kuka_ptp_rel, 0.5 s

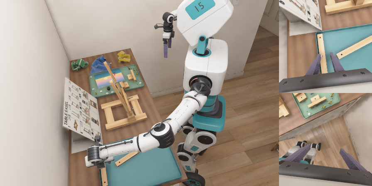R joints -14 118 32 126 -58 86 -133, 322 -302 230, 0 0 -100, 0 -100 0, 128. L joints 100 71 -120 53 126 -73 -84, 479 579 52, 18 -29 -94, -84 -54 0, 42. Torso joints 376. Base. Camera 57 976 1042, 28 -67 -69, -95 -31 -9

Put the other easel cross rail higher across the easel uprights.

R: PTP_REL {A1 -0.05, A2 0.05, A3 0.01, A4 -0.03, A5 0.01, A6 -0.03, A7 -0.01}
L: PTP_REL {A1 -3.35, A2 -0.66, A3 0.54, A4 -1.05, A5 1.57, A6 2.01, A7 -1.49}
